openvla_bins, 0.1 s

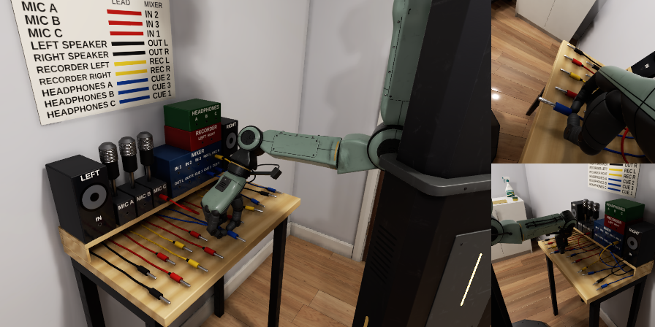R -54 190 852, 2 91 42, -76 29 -59, 0, tips 22 45 128, 26 65 130, 8 52 78, -14 50 70. Base. Camera 539, 2 -92 -39

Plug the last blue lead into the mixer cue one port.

127 124 128 128 151 133 0 128 128 128 128 128 128 128 128 128 128 128 128 128 128 128
